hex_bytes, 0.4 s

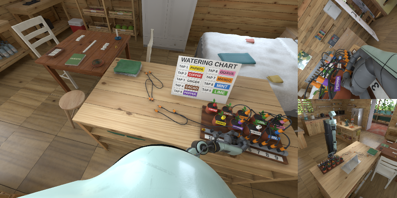R 527 678 255, 72 6 69, 68 9 -72, 0, tips 24 42 129, 26 67 131, 8 55 75, -13 52 67. Base. Camera 1575, 0 79 61, 100 0 0

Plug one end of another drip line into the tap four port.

7D77FE7FB800800800FFF80C85B7C18177B07C0800800800800800800800800800
